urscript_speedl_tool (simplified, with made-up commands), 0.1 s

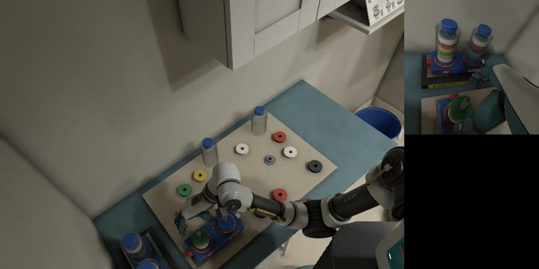R -125 948 342, 1 95 -31, -100 0 -3, 76, tips 16 1 125, 24 93 126, 7 91 125, -10 40 59, -21 39 54. Base. Camera 1965, -9 80 60, 99 12 0

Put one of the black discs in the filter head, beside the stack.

speedl(in_tool([-0.090, -0.097, -0.133, -0.13, -0.01, 0.26]), a=5)
rq_move(47)
set_thumb([-0.009, 0.012, 0.001])
set_index([0.000, 0.000, 0.000])
set_middle([0.000, 0.000, 0.000])
set_ring([0.000, 0.000, 0.000])
set_little([0.000, 0.000, 0.000])
set_base([0.000, 0.000, 0.00])
